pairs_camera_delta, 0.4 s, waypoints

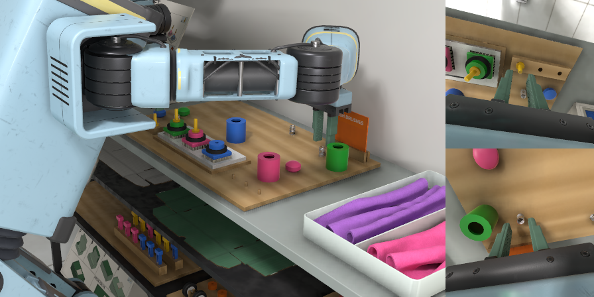R 230 -23 1517, 0 92 38, -57 -31 76, 31. L -165 -110 1649, 1 93 38, -55 -31 77, 25. Base. Camera 612, 0 -92 -38

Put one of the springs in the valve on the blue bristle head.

R: position x=+0 y=+0 z=+0 | L: position x=-1 y=+19 z=+8 rotation rx=+0.3 ry=+0.1 rz=-0.4 | base forward=+0 left=+0 turn_left=+0.0
